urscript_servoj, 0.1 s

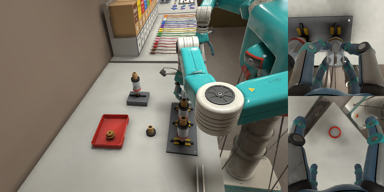R joints 67 78 -61 140 92 -87 -11, 307 -270 96, 0 0 -100, 4 100 0, 126, tips 0 -73 123, 72 0 123, 0 72 123, -72 0 123. L joints 78 41 -66 110 -93 95 36, 396 106 91, 0 0 -100, 66 -75 0, 32, tips 0 22 123, 22 0 123, 0 -24 123, -23 0 123. Torso joints 453. Base. Camera 425 689 564, 19 -76 -63, -98 -16 -10
servoj([1.1734, 1.3626, -1.0659, 2.4385, 1.6112, -1.5136, -0.2003]) # right
rq_move(0) # right
set_thumb([0.000, -0.073, 0.123]) # right
set_index([0.072, 0.000, 0.123]) # right
set_middle([0.000, 0.072, 0.123]) # right
set_ring([-0.072, 0.000, 0.123]) # right
servoj([1.3663, 0.7112, -1.1458, 1.9267, -1.6257, 1.6551, 0.6231]) # left
rq_move(190) # left
set_thumb([0.000, 0.022, 0.123]) # left
set_index([0.022, 0.000, 0.123]) # left
set_middle([0.000, -0.024, 0.123]) # left
set_ring([-0.023, 0.000, 0.123]) # left
set_torso([0.453])
set_base([0.000, 0.000, 0.0000])

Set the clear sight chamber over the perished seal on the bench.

servoj([1.3737, 0.7146, -1.1393, 1.9254, -1.6158, 1.6613, 0.6213]) # left
rq_move(220) # left
set_thumb([0.000, 0.014, 0.119]) # left
set_index([0.010, 0.000, 0.118]) # left
set_middle([0.000, -0.012, 0.118]) # left
set_ring([-0.011, 0.000, 0.118]) # left
set_base([0.000, 0.000, -0.0002])
